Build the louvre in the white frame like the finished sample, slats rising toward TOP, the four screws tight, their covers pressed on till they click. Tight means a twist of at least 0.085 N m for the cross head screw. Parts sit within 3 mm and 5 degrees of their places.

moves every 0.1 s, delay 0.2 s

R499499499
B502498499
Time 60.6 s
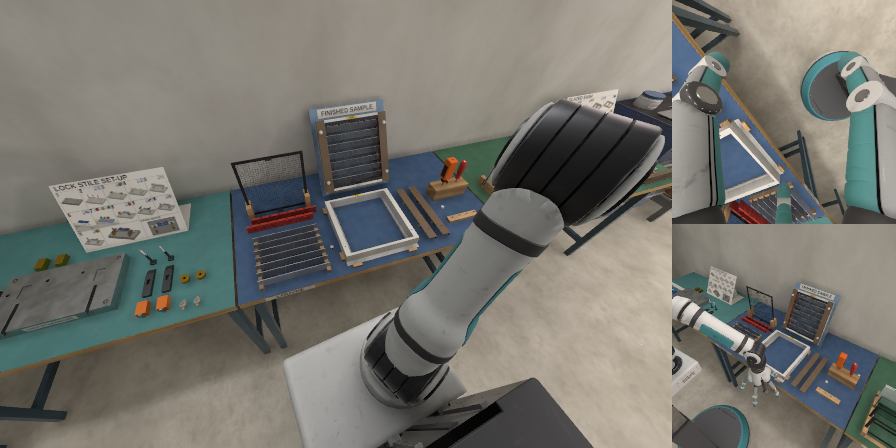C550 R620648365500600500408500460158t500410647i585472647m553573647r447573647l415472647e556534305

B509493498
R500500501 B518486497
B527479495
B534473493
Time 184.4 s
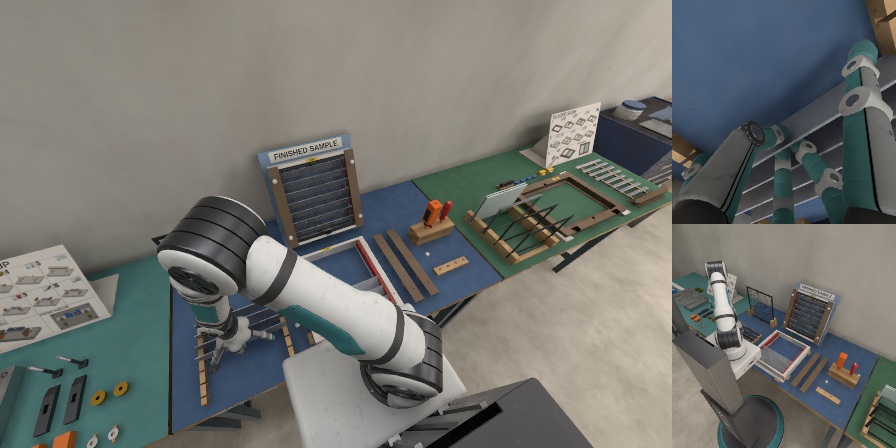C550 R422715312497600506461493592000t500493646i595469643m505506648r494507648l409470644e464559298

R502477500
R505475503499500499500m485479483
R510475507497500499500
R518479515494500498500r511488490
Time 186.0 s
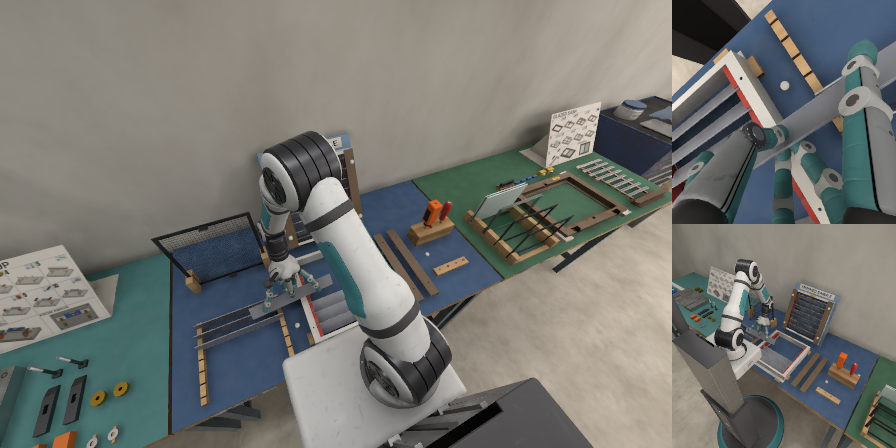C550 R463698347518589457465546582000t500494646i595469643m505507649r493508648l411471645e486556330

R536503527496500497500t499520485r510489492
R535503527496500497500
R535503526495500497500t499519486m485477481r514483485
R534503527495499496500
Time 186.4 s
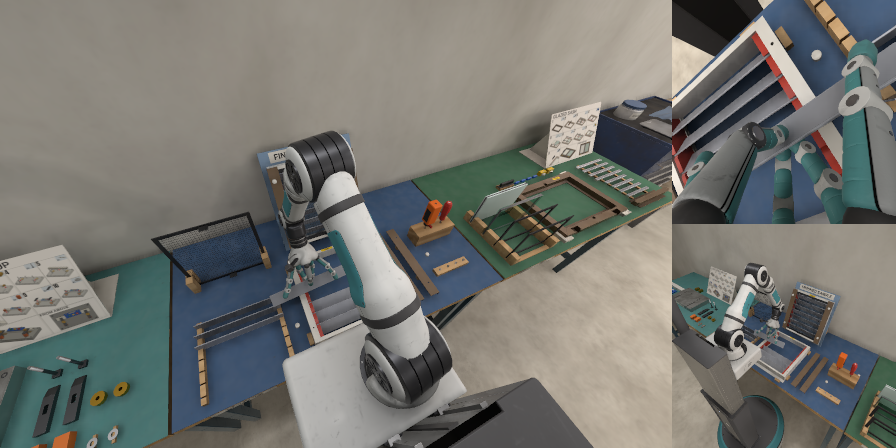C550 R478700359521584451468554578000t500495645i595469643m504507649r493508648l411471645e493561340

R534504528495499497500
R532505526496500497500t499519486m484477480r513484487
R528506520497500498500
R521506513
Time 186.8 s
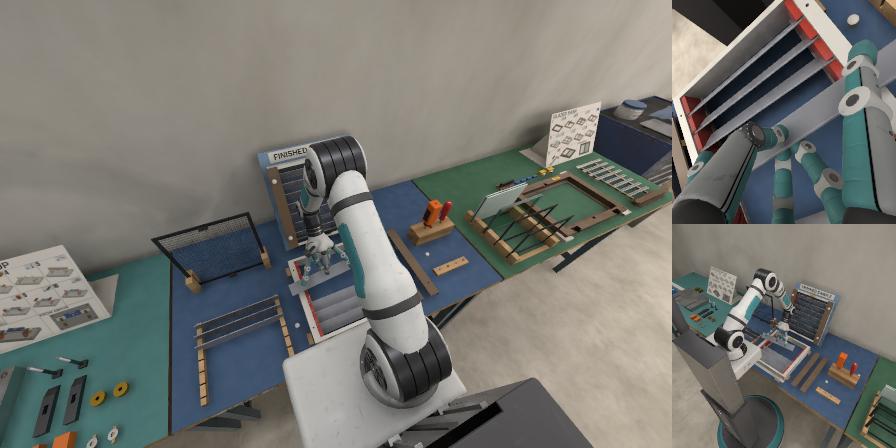C550 R492701371525579444470561573000t500494646i595469643m505506649r494507648l411471645e499568349

R514507507500500499500
R508508502
R504508500
R503506499
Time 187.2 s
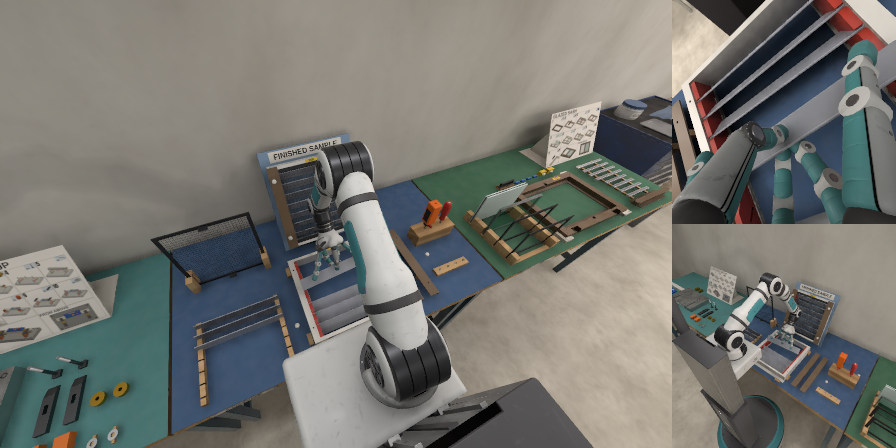C550 R500705376526578443471563572000t500494646i595469643m505506648r494507648l411471645e504574354

R502504499
Rt499519486m485476480
hold
R501499499
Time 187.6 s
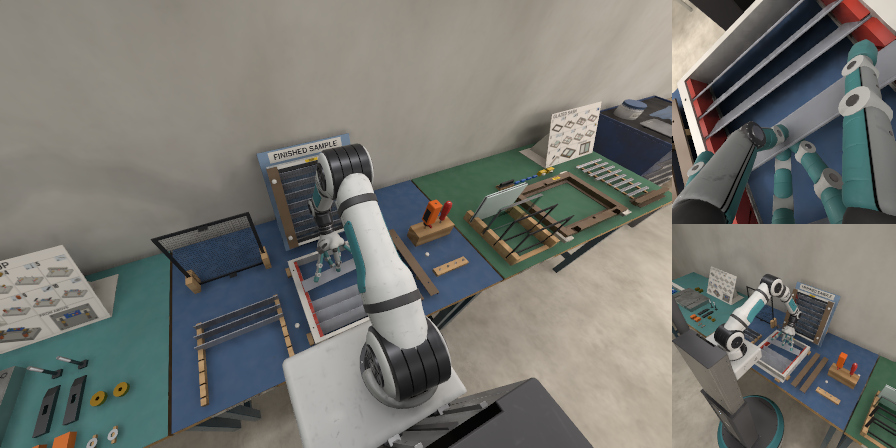C550 R501707376526578443471563572000t500494646i595469643m505506648r494507648l411471645e504576355

hold
Rt499519487r513485487
Rt499519487
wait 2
R501499500500500501500
R501499500501501501500
R502499500501501502500
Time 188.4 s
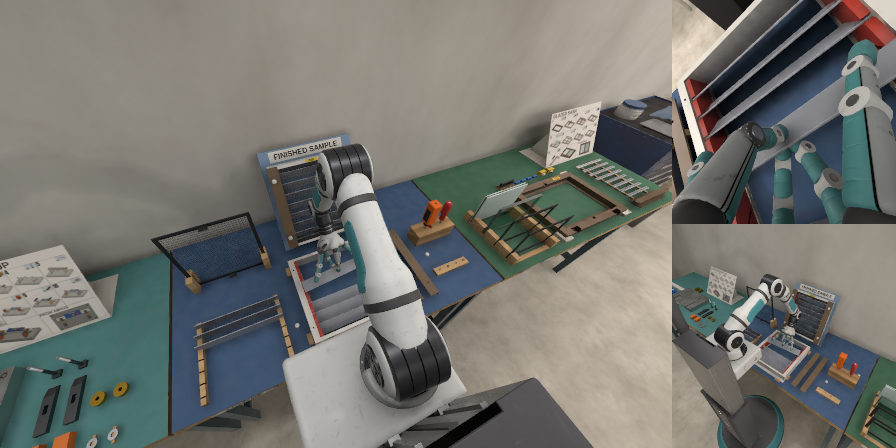C550 R501708376526578443471563572000t500494646i595469643m505506648r494507648l411471645e504576355

R502499500502502502500t499519487m485475479
R501499500502502502500
R501499499502502502500
R501499498502502503500
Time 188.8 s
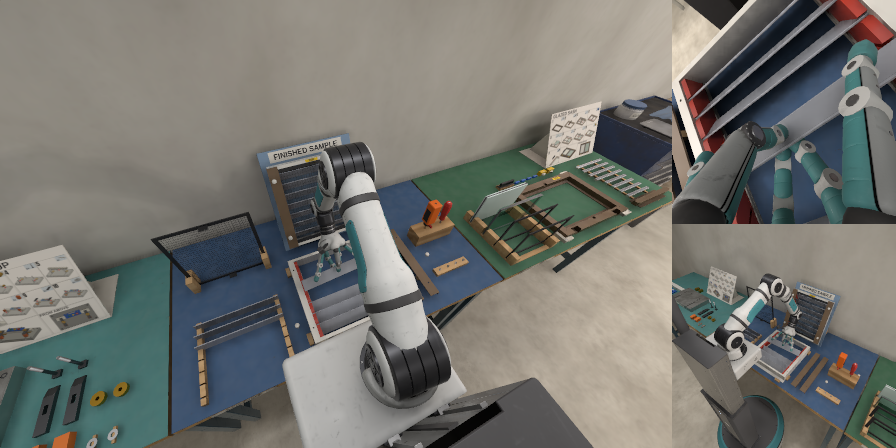C550 R501708376523580444471560574000t500494646i595469643m505506648r494507648l411471645e505575355

R501498499502502503500
R502499499
R502500498501501501500
hold
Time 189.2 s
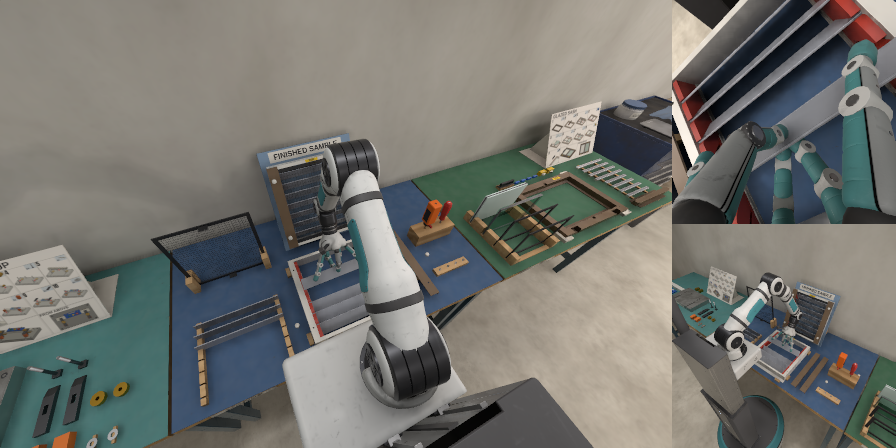C550 R501707376518582446471557577000t500494646i595469643m505506648r494507648l411471645e507572355

R501500499
hold
hold
hold
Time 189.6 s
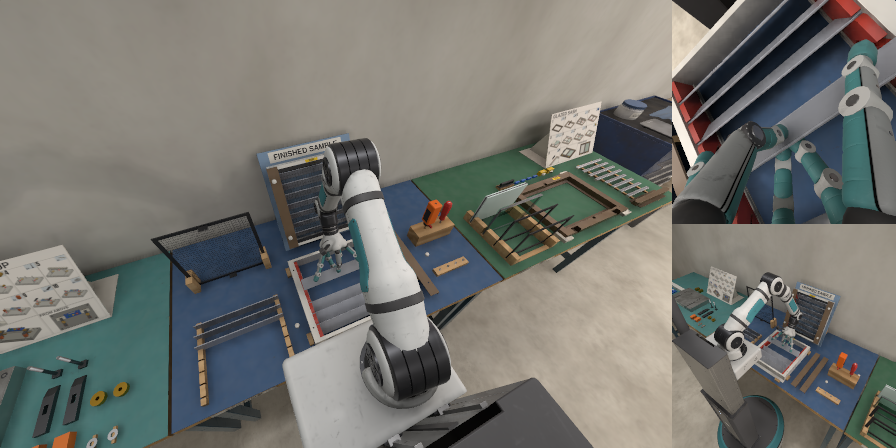C550 R501708376518582446471557577000t500494646i595469643m505506648r494507648l411471645e507572354

hold
R501499499
Rt499519487m486474478
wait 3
R501499499500500499500
R500499499500501499500
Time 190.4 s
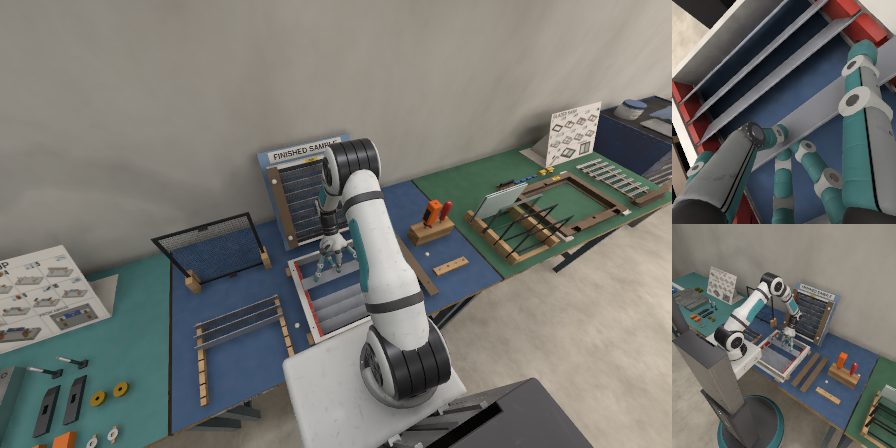C550 R501708375518582446471557577000t500494646i595469643m505506648r494507647l411471645e507572354

hold
R500500500
R501501499
R501502498500500499500
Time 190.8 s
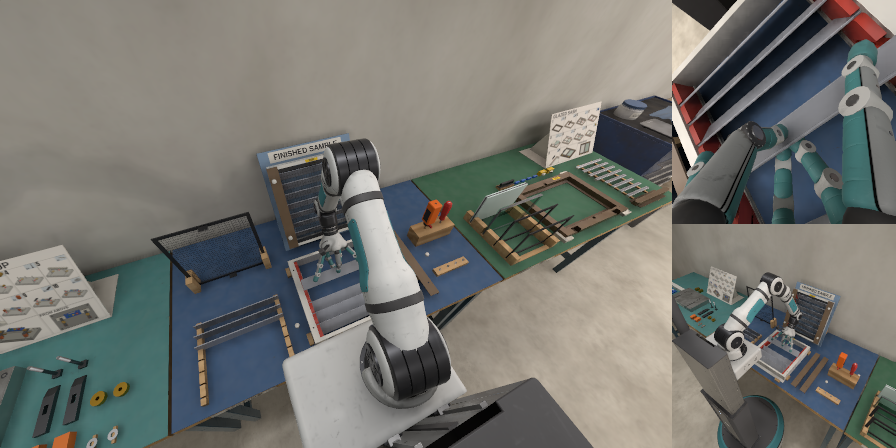C550 R501708375518582446473557577000t500494646i595469643m505506648r494507647l411471645e507572354

R502502497
R502502496500500500500
R503503495t499518487r512485488
R503503495
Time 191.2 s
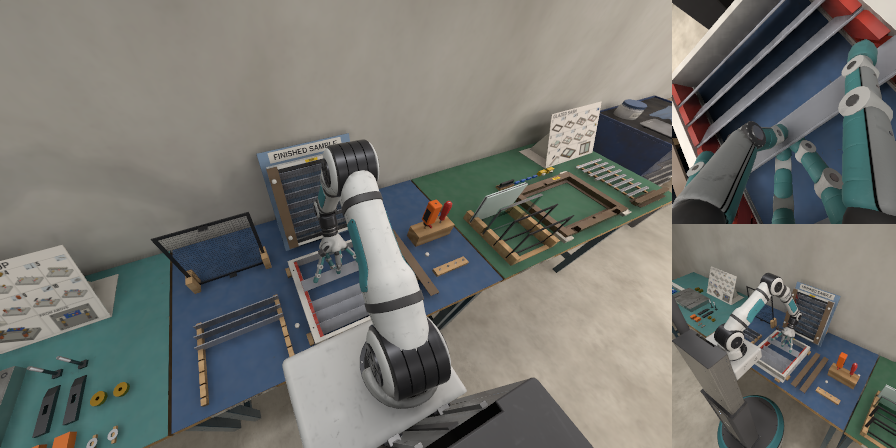C550 R501709375519582446473557577000t500494646i595469643m505506648r494507647l411471645e506573355

R502503495
R502502496
R502502497
R502500498
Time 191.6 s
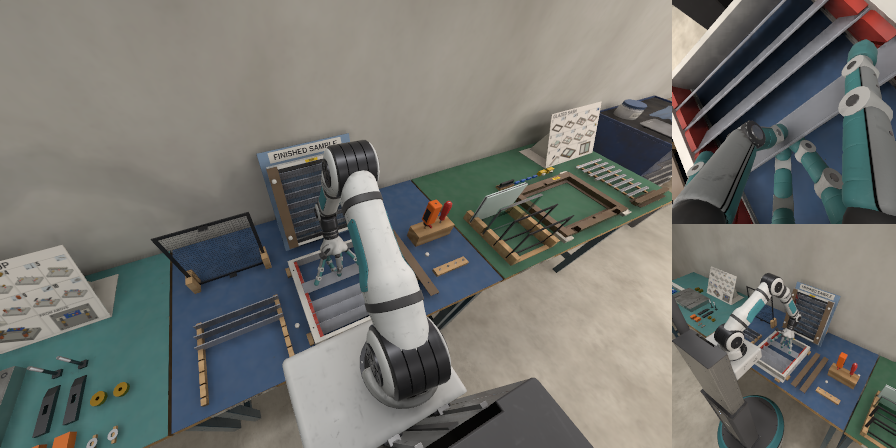C550 R501711373518582446473557577000t500493646i595469643m505505648r494506647l411471645e506573355

hold
R501499499
hold
hold
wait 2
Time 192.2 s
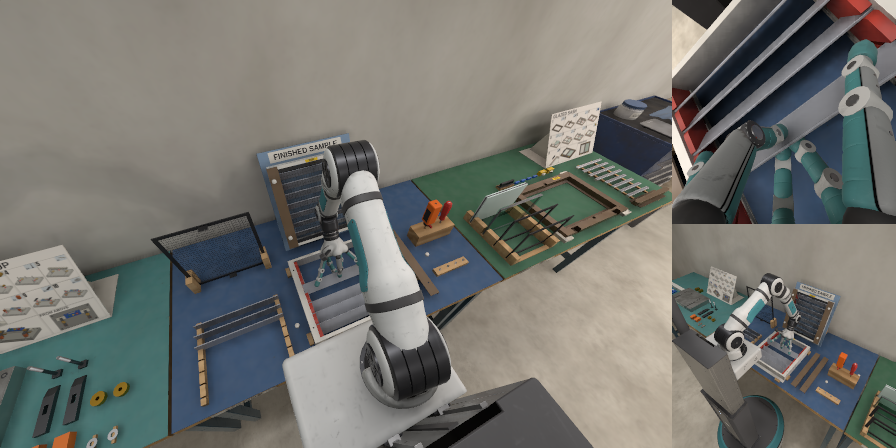C550 R502712372518582446473557577000t500493646i595469643m505505648r494506647l411471645e507573355

R501499499
R502500499
R502501498499500500500t499519488m486473478r511486489
R503502497
R503503496
R503503496
R502503496
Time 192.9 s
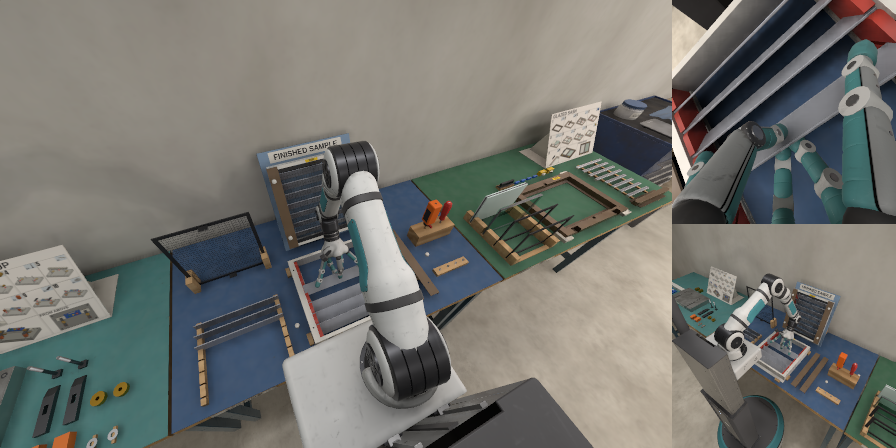C550 R503713371518581445473558577000t500493646i595469643m505505648r494506647l411471645e507574355

R502503495
R502502496
R501501498
R501500499
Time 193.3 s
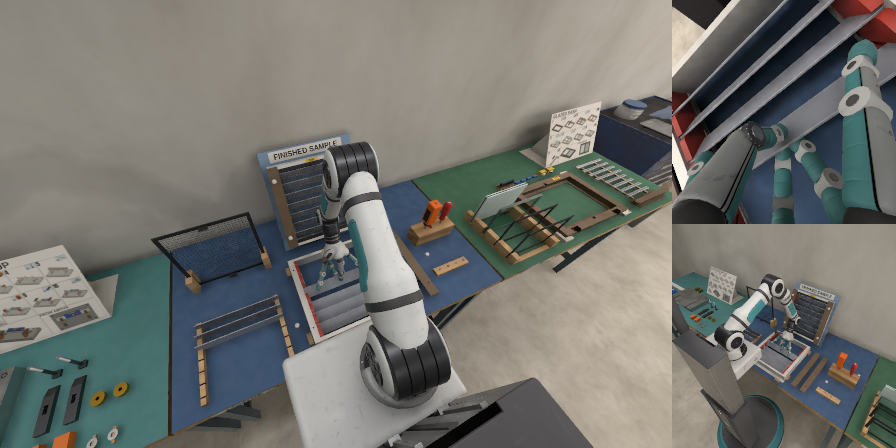C550 R503714370518581445473558577000t500493646i595469643m505505648r494506647l411471645e507575356

hold
R501499499
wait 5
R500500499
hold
hold
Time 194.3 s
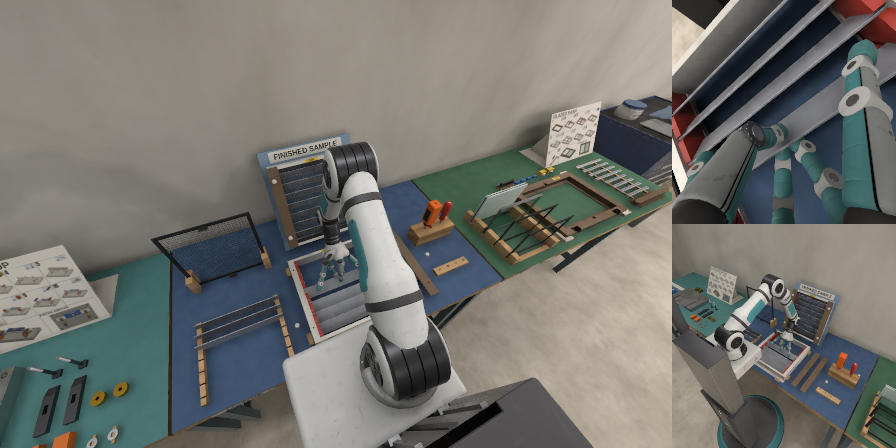C550 R503715370518581445473558577000t500493646i595469643m505505648r494506647l411471645e507575356

hold
R501499500t500510494i502499499m493485490r505493495
Rt500500499i501500500m500499500r500499500
Rt500499500m500501499r500501500
Rm501501499r500501500
Rt500500499r500501499
Rt500499500i502499499m500501499l498499499
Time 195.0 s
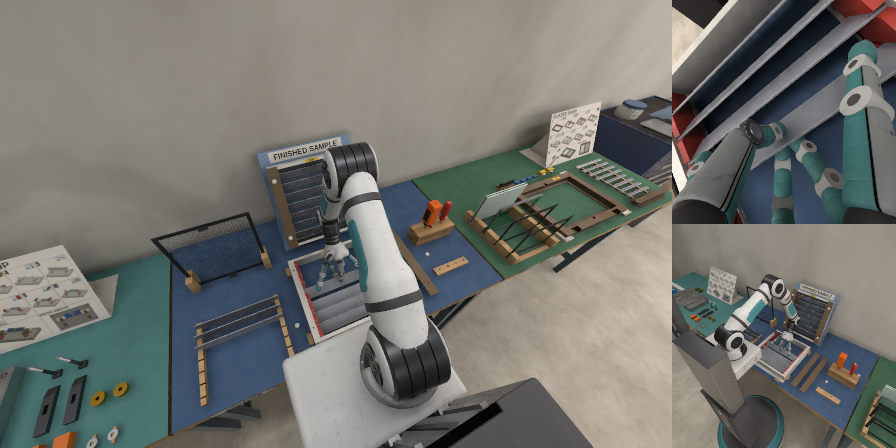C550 R503715370518581445473558577004t500491647i594469644m506507649r493508648l411471645e507575356

Rt500495499i505498496m503504498r498503499l494498497
Rt500491499i510497493m505508498r497505499l487496492
Rt500492500i513496491m504507499r497505499l487496492
Rt500496501i513496490m502504500r498504500l487496492
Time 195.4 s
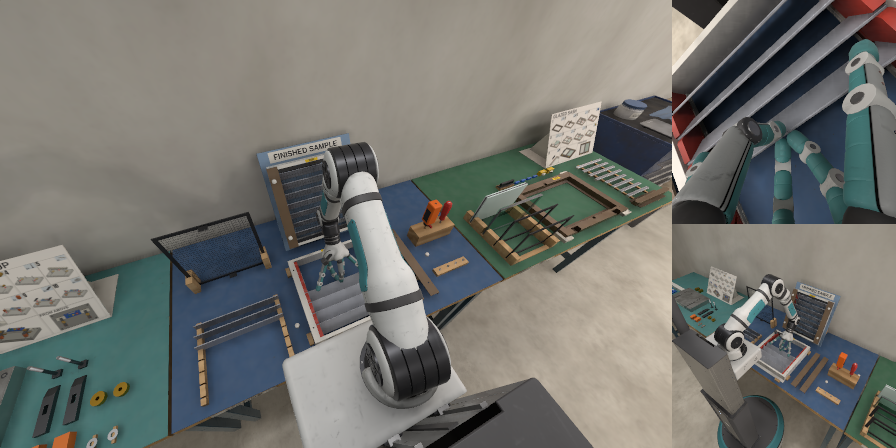C550 R503715370518581445473558577008t500488646i596469643m508509647r492509647l408470644e507575356

Rl490497493
Rr500501500l491497493
Ri504499497l493498494
hold
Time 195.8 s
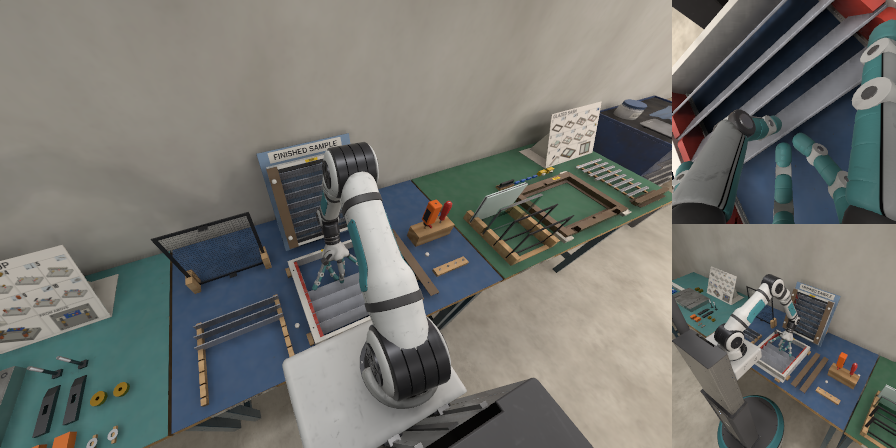C550 R503715370518581445473558577019t500482647i608465634m511514646r490514647l393466634e507575356

Ri504499496
Ri503499497
hold
R501497500
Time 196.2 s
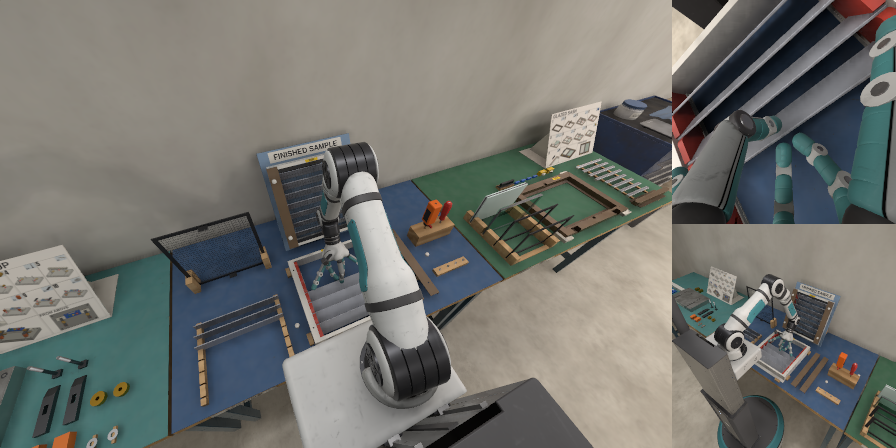C550 R503715370518581445473558577019t500482647i611464631m511514646r490514647l388464630e507575356

R500493501
R497487501
R493483499501500501500
R486482494503500502500
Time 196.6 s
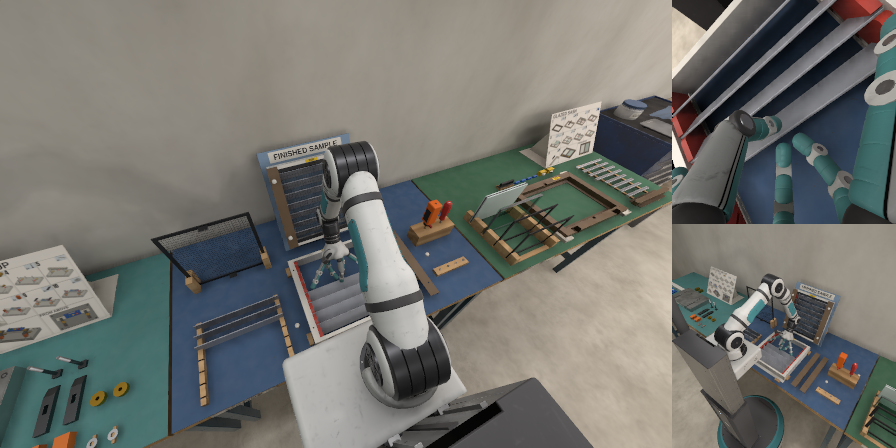C550 R503713370518581445473558577019t500482647i612464629m511514646r490514647l388464630e507574356

R476484485505499502500
R467485478507498502500
R461486474509498503500
R459487472509498504500
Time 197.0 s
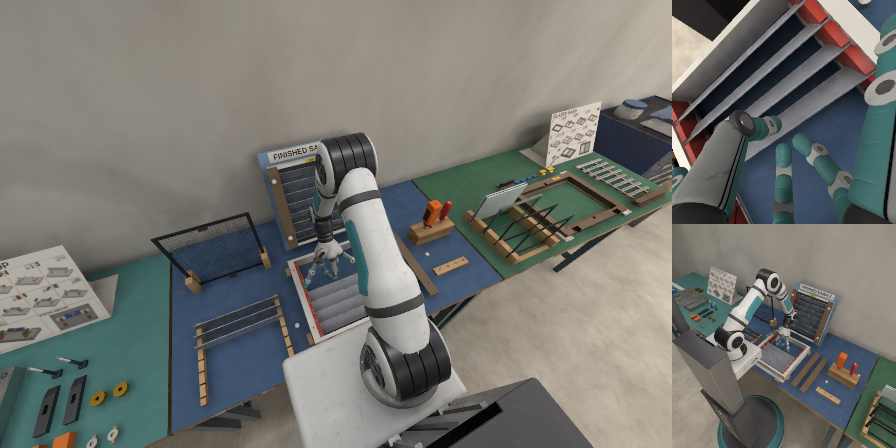C550 R494706366517585450471553580019t500482647i612464629m511514646r490514647l387464629e504567350

R460487470509498504500
R460489470509498503500
R460491471509498504500
R461493472509499504500
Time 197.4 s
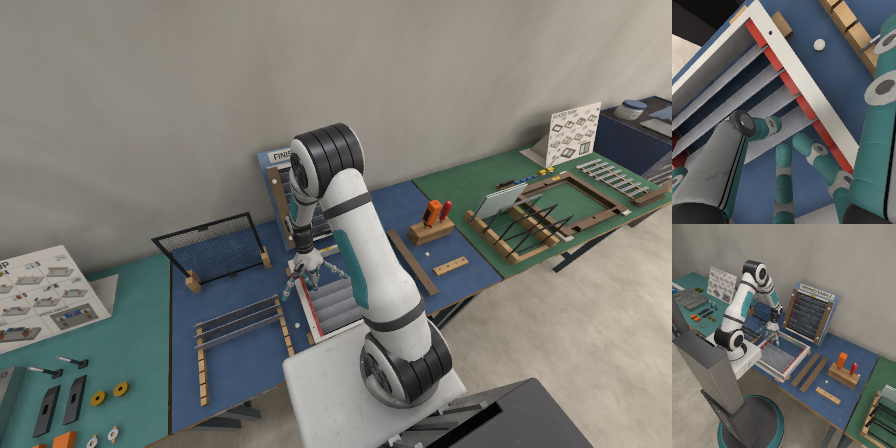C550 R477701355515592463466540585019t500483647i612464629m511514646r490514647l387464629e496556337

R461495474510499505500
R462498475511499505500
R463501475511500505500
R464502475511500506500
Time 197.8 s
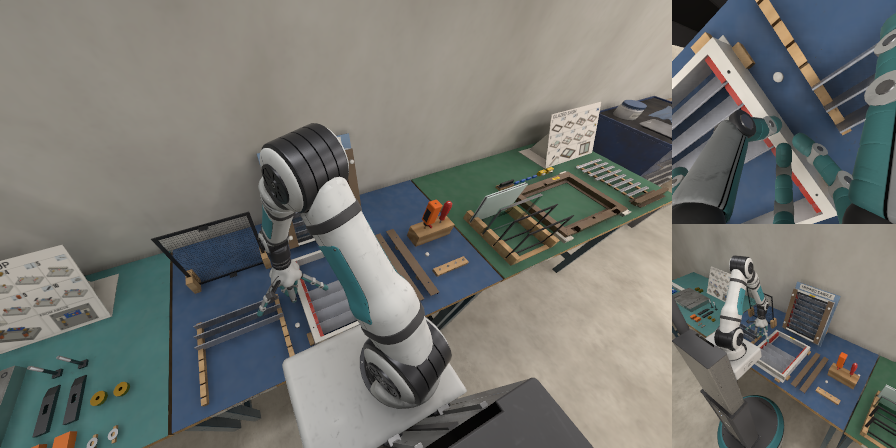C550 R459699344510597477462525589019t500483647i612464629m511514646r490514647l387464629e489550324

R464503476511500506500
R464503476511500506500
R464503476511500506500
R464503477511500505500
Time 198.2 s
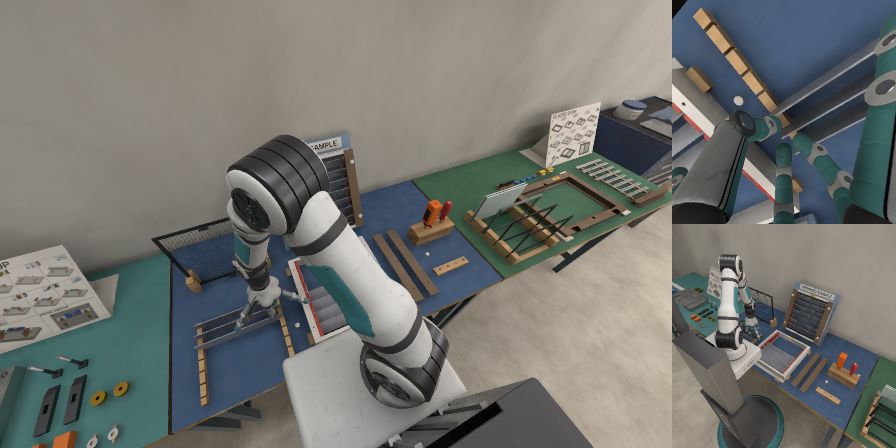C550 R443701334503600494461507592019t500483647i612464629m511514646r490514647l387464629e482548313

R464505477511500505500
R468507479510500505500
R473510484507501504500
R481514489504501503500
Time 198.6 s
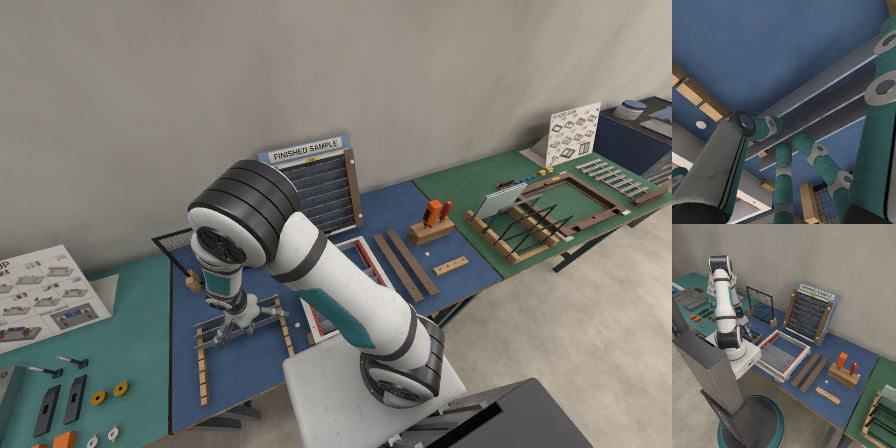C550 R427703325497599510461489591019t500483647i613464629m511514646r490514647l387464629e474550303

R488517495502500502500
R494516498
R497513498
R500511498
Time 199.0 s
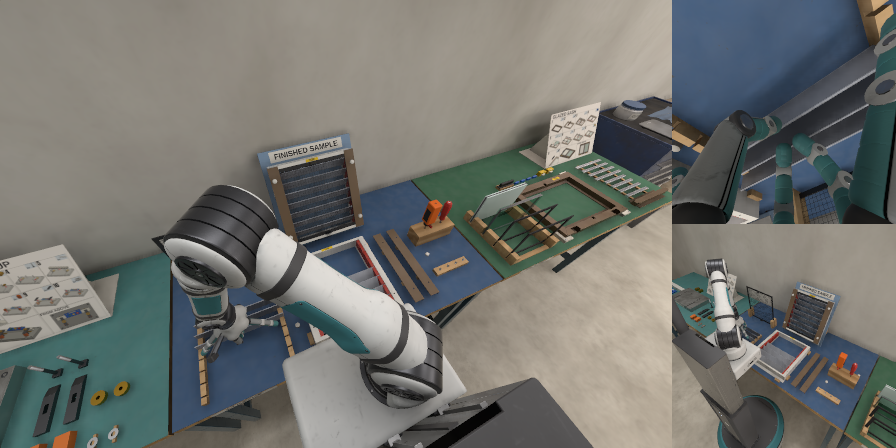C550 R419710321494598516462483591019t500483647i613464629m511514646r490514647l387464629e467555299

R501509499
R502508500
R502506501
R502504500
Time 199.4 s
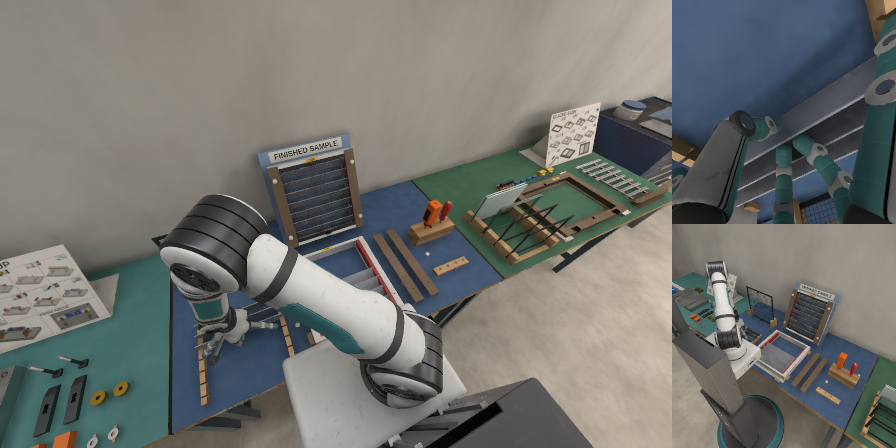C550 R418715321493598516462483591019t500483647i613464629m511514646r490514647l387464629e464559299

hold
hold
hold
hold
Rt500503499m499499500r501499500
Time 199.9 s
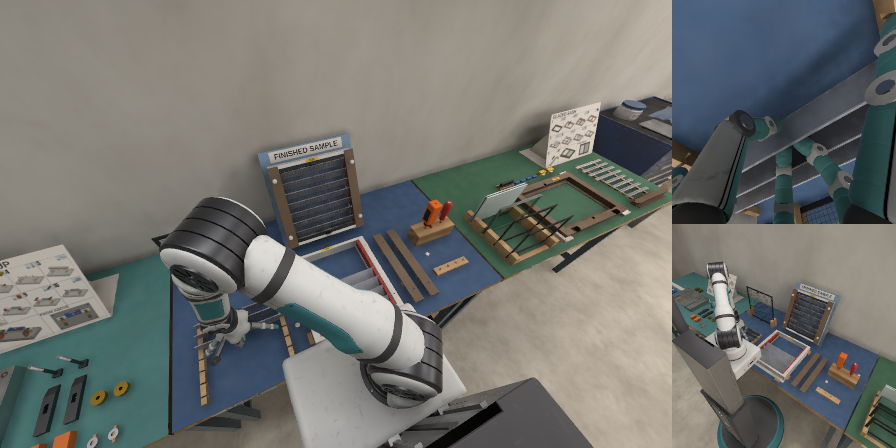C550 R419716321493598516462483591019t500483647i613464629m511514646r490514647l387464629e462561300

Rt500506499m497497500r503496500
hold
Rt500504500m497496500r503496500
Rt500504501m497496500r503496500
Rt500504501m497496500r503496500
Rt500505500m497496500r504496500
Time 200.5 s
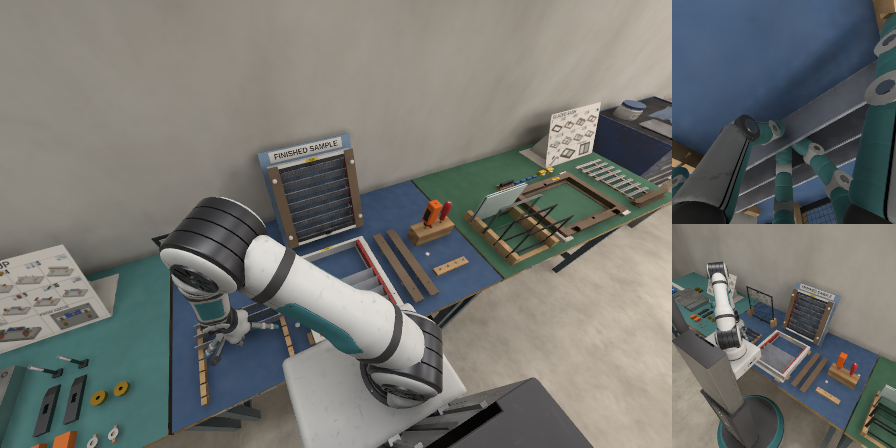C550 R419716321493598516462483591010t500488646i613464629m508511647r492511647l387464629e462561300

Rt500506499m496495500r505494501
Rt500501499m495494501r501499499
Rt500506496i499500500m496495496r504495495l501500500
Rt500514491i495501504m491489490r509489489l504501504
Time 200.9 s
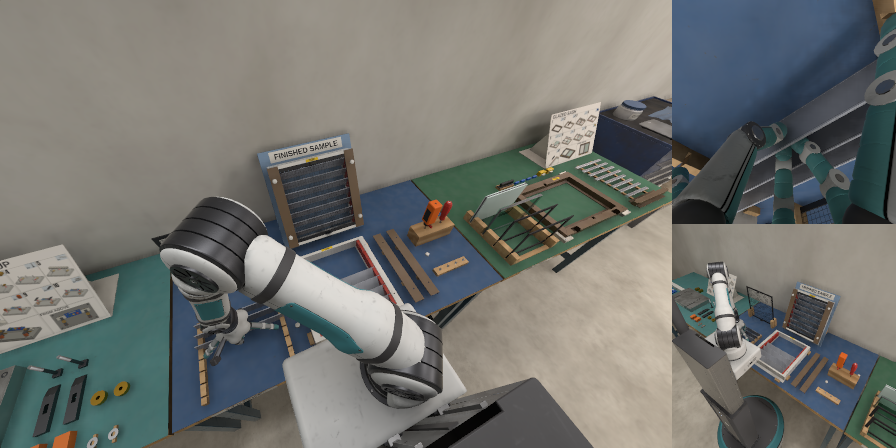C550 R419716321493598516462483591004t500492648i613464629m507509648r494508649l387464629e462561300

Rt500521486i494502505m488485484r513484486l506502505
Rt500521485i494502505m487484485r513483486l506502505
Ri494502505l507502506
Ri494502505l505501504
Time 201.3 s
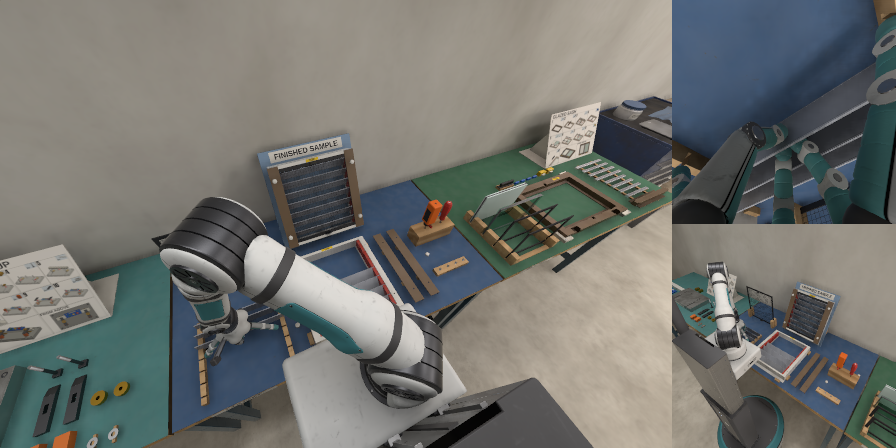C550 R419716321493598516462483591001t500494646i609464632m506507648r494507647l389464631e462561300

R501498500t500519487i494502504r513482486l503501502
Ri494502504
Ri494502504
R502498500i493502504m488484487l503501502
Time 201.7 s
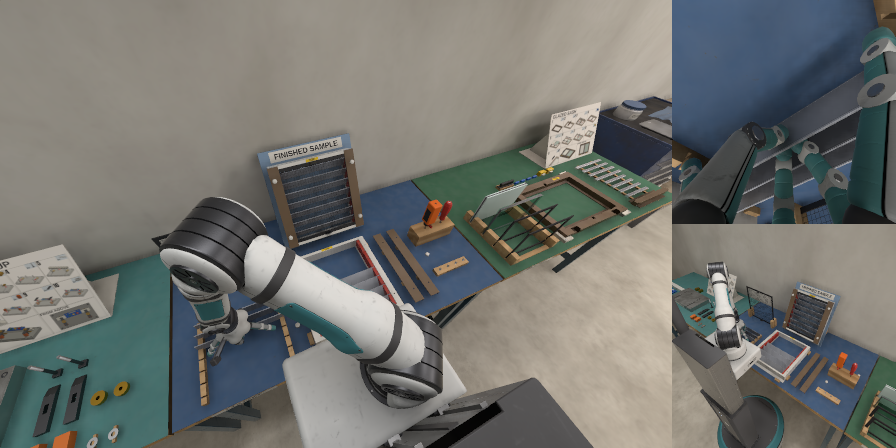C550 R419716321493598516462483591000t500494646i602467638m506507647r494507647l399467639e462561300

Ri493502504l504501502
Ri493502504r513482485
R501497500
R500494500i496501502m488485487l504501502
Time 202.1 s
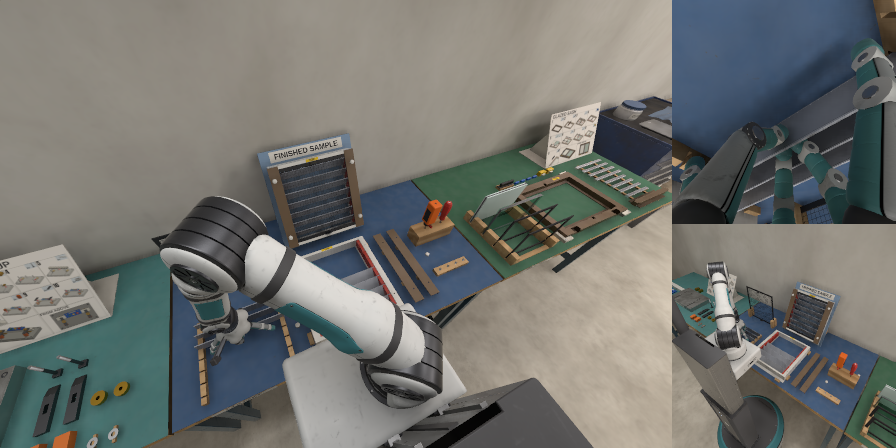C550 R419716321493598516462483591000t500494646i595469642m506507647r495507647l402468641e463561300

R501490499
R502485499l504501502
R502481499l504501502
R502478500
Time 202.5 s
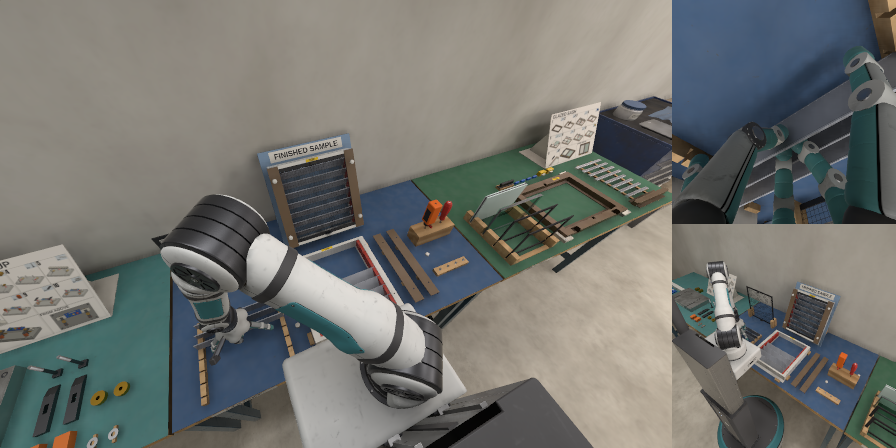C550 R419714321493599516462483591000t500494646i590471645m506507647r495507647l406469643e464559300

R505476503499500499500
R510476508497500498500
R517480515494500497500
R525487523490500496500
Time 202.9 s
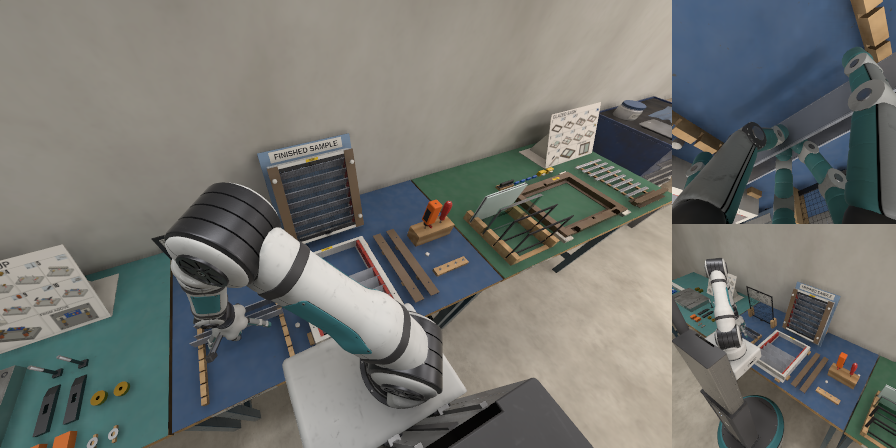C550 R420705321494599515462483591000t500494646i589471645m506507647r495507647l410470645e469553299

R530493529486500494500m488486488r514481484l501501500
R534495533484500494500
R536495534484500493500
R536496534484500493500
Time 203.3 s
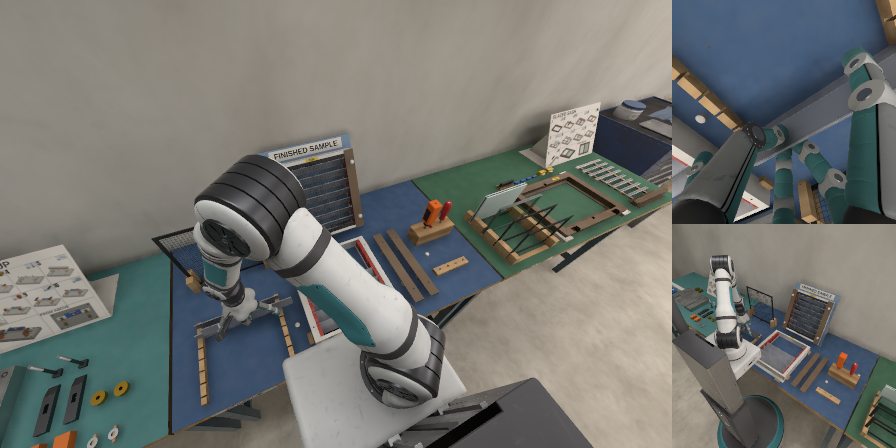C550 R429700330500600502461498592000t500494646i589471645m506507647r495507647l410471645e476549307

R536497533484499493500
R537498533485499493500
R537499533487500494500
R537500531490501495500
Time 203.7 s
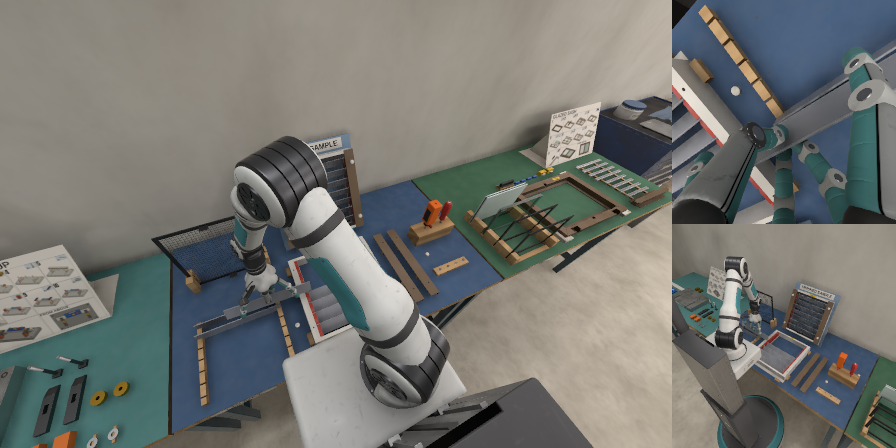C550 R444698344509597477462524589000t500494646i589471645m506507647r495507647l411471645e482553321

R537501530493500496500
R536502529495500497500
R537502528496500497500t501519486m489487489r514480483
R537502528496501497500
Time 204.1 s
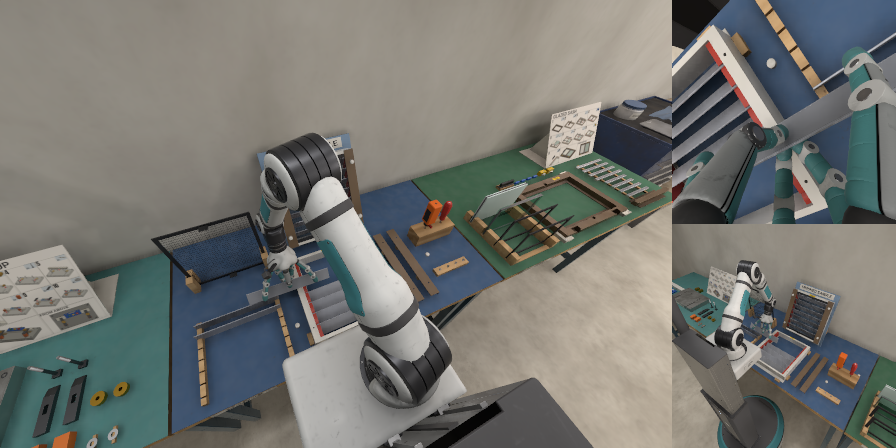C550 R460698357516591462465541584000t500494646i589471645m506507647r495507647l411471645e487558334

R537503528496501498500
R536504529496500498500
R536504528496500497500
R535504528496500497500
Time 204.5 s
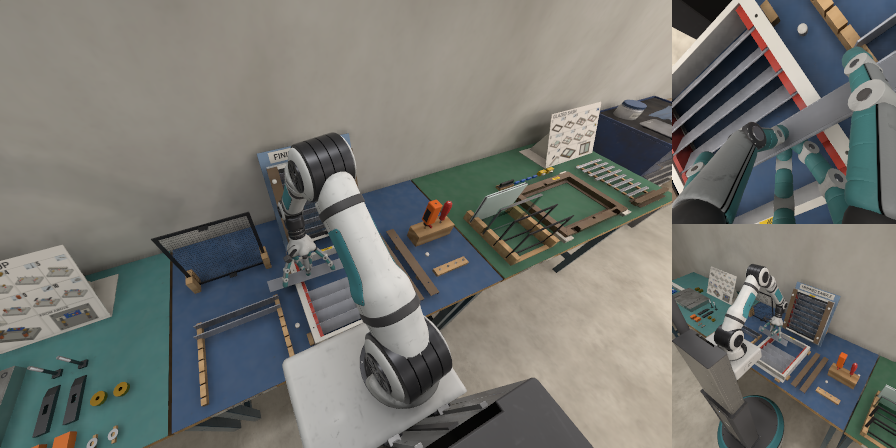C550 R475700369518588456467548581000t500494646i589471645m506507647r495507647l411471645e494563343

R532504526497500498500t501519487
R527505521497500498500
R521506515t501519487
R514507508t501519486r515480482
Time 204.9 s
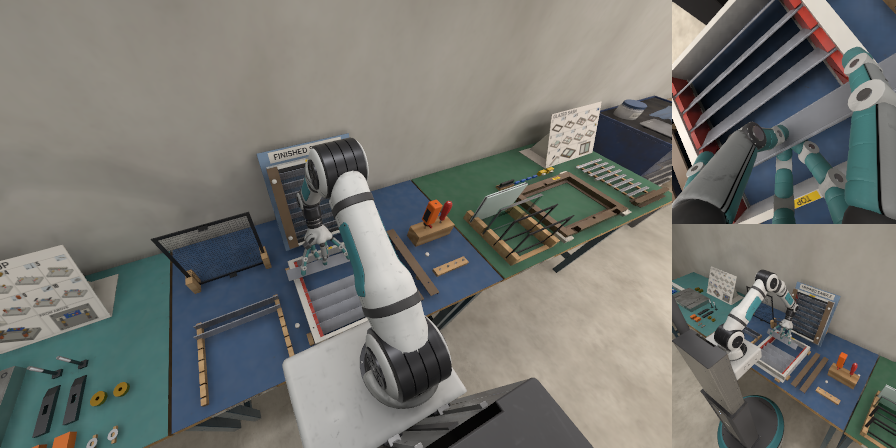C550 R489702381521584450469554578000t500495646i589471645m506507647r495507647l411471645e501571351

R509507504t501519487m489487490
R505507500t501519487
R503506499t501519487
R502504499t502519487
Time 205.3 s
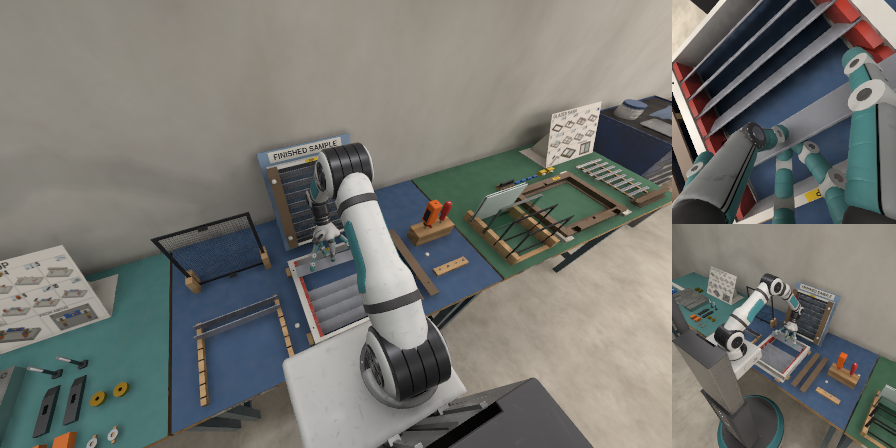C550 R496705385522583449470556577000t500494646i589471645m506507647r495507647l411471645e504575355

Rt502519487r514479482
R501500499t502519487
Rt502519487
Rt502519487m489488490r515479482
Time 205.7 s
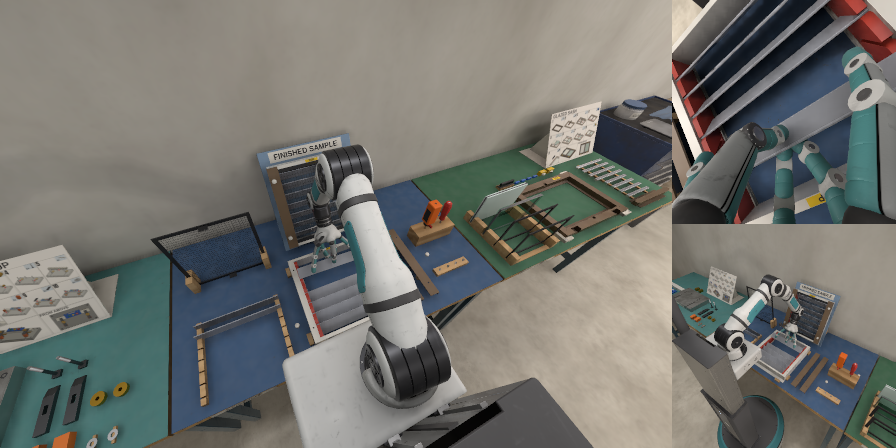C550 R496707385522583449470556577000t500494646i589471645m507508648r495507647l411471645e504577356

Rt502519487
R501499500t502519486
Rt502519486r515479481
Rt502519486
Rt502519487
Rt502519487
Rt502519487
R501499499t502519487
Rt502519487
Rt502519487m489488491
Rt502519487
Rt502519487
Rt503519486
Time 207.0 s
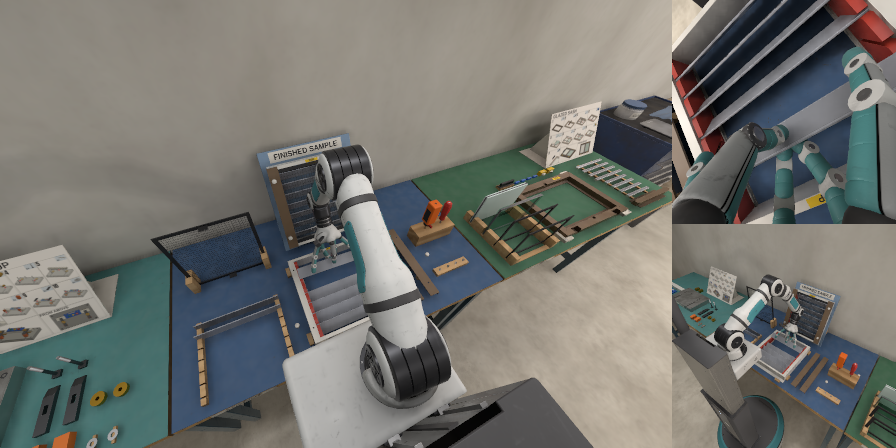C550 R496707385522583449470556577000t500495646i589471645m507508648r495507647l411471645e504577356

R501500499499500500500t503519486r515478480
Rt503519486
R501499499498499499500t503519486
R501499500497498499500t503519487m489489491
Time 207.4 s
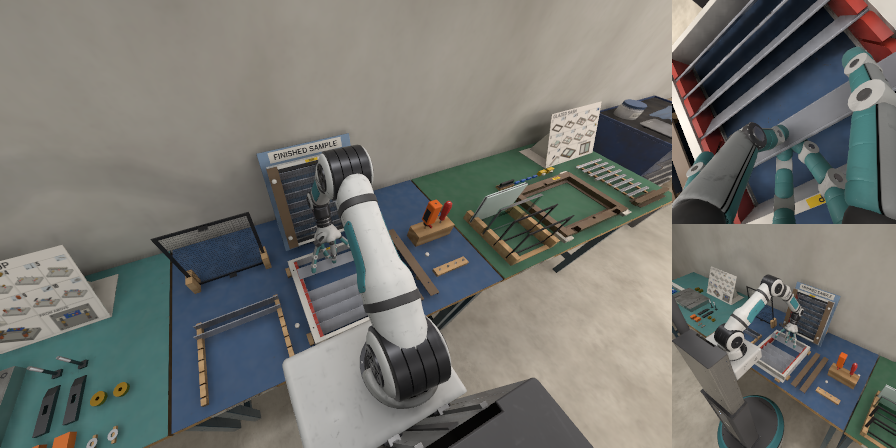C550 R496708385522583449470556577000t500495646i589471645m507508648r495507647l411471645e504577356

R501500499497498499500t503519487
R501500499498499500500t503519487
R501500498t503519487
R502500498499500500500t503519487
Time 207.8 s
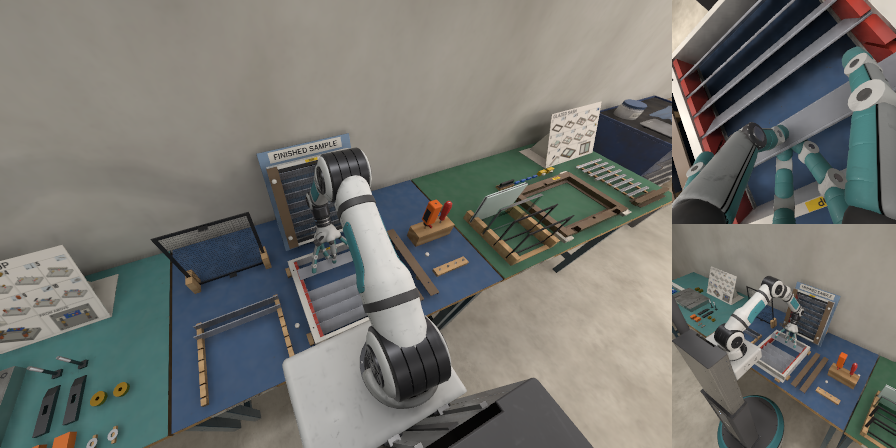C550 R497708385524581446469559574000t500495646i589471645m507508648r495507647l411471645e503579357

Rt503519487
Rt503519487
R501499499t503519487r516478480
Rt503519487
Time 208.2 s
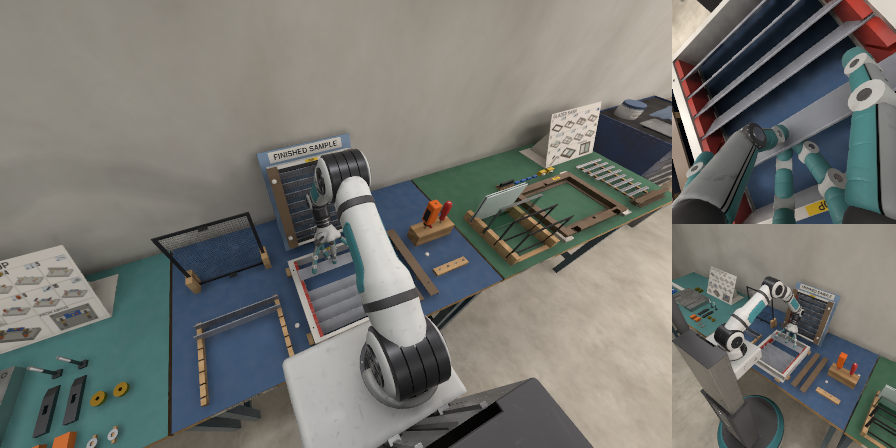C550 R497708385524580445469560573000t500495646i589471645m507508648r495507647l411471645e503580357

Rt503519486
Rt503519486
Rt503519486r516478479
Rt503519487
Rt503519487
Rt504519487
R502500499t504519486
R502501498t504519486m489490491
R501501497501500501500t504519486
R501501497t504519487r516477479
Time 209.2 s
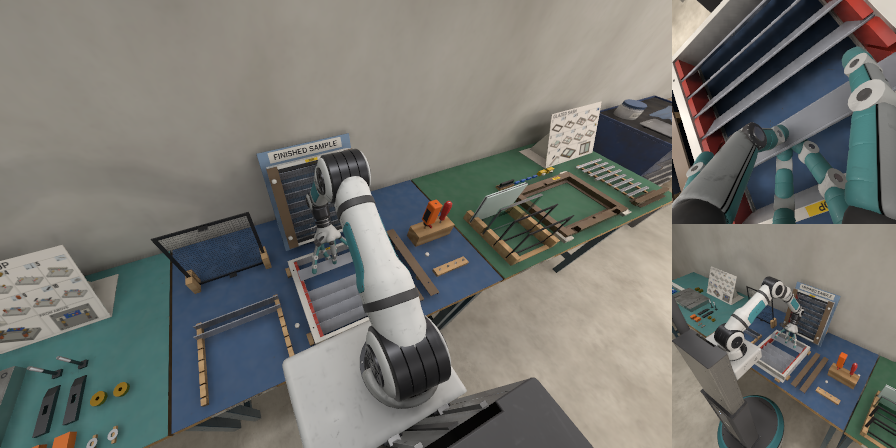C550 R497708385524580445469560573000t500495646i589471645m507508648r495507647l411471645e503580357

R502502497t504518487
R503503496t504518487
R502503496t503518488m487483486r512479483
R502502496t503518488
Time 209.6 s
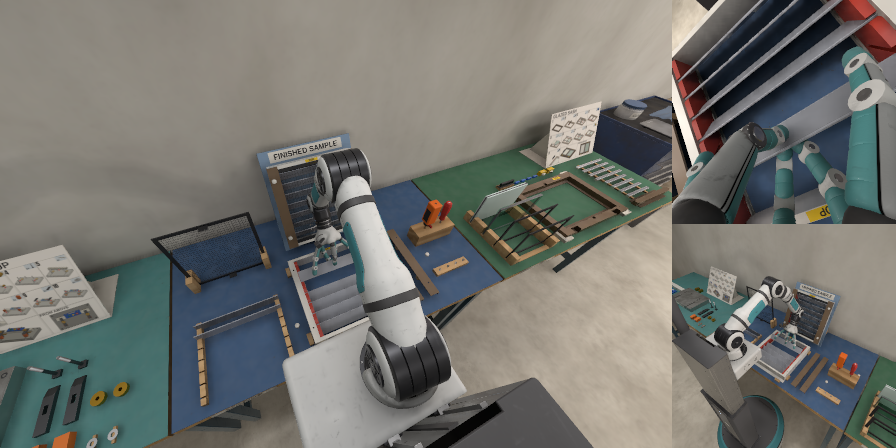C550 R497709384524580446468559574000t500495646i589471645m507508648r495507647l411471645e503580357

R503503496t503518487m486484486r514478481
R503502496t503519487m486485486r514478481
R502501496t503519487
R501500498t503518487
